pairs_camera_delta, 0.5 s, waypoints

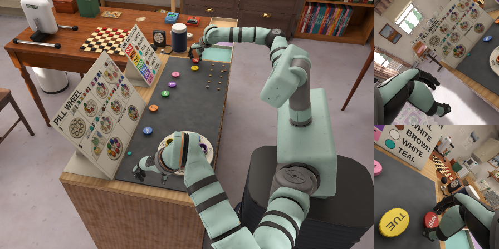R 45 -349 1532, -1 70 71, -71 -51 49, 43, tips 13 11 104, 17 67 105, 4 68 105. L -95 149 791, 0 70 72, 96 21 -20, 45, tips 13 -11 105, 18 -69 106, 3 -68 105. Camera 881, 1 -70 -72

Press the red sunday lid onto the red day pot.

R: position x=+0 y=+5 z=+5 grip=-29 thumb thumb_x=+2 thumb_y=+25 thumb_z=-5 index index_x=+0 index_y=-17 index_z=-3 middle middle_x=+0 middle_y=-9 middle_z=-1 | L: position x=+0 y=+0 z=+0 grip=+1 thumb thumb_x=+0 thumb_y=+1 thumb_z=+0 index index_x=+0 index_y=+0 index_z=+0 middle middle_x=+0 middle_y=+0 middle_z=+1
